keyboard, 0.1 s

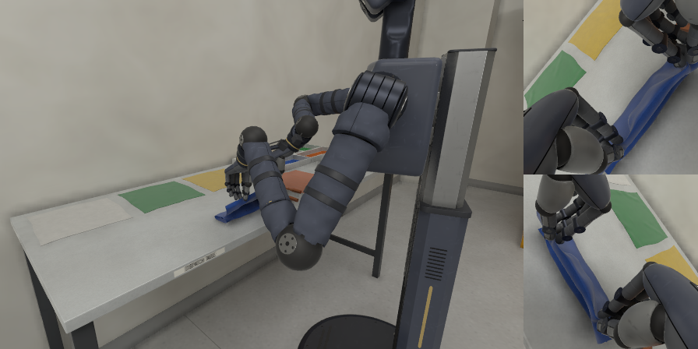R 41 317 955, 0 100 0, -97 0 24, 0, tips 15 39 125, 20 51 126, 4 48 125, -13 47 122, -28 49 109. L -55 328 862, 0 100 0, 45 0 -90, 0, tips 14 -39 125, 20 -51 126, 3 -47 126, -13 -47 121, -28 -49 110. Base. Camera 1211, 0 29 96, 100 0 0

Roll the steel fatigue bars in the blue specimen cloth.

R> d3 f8 s3 L> d2 f6 s3
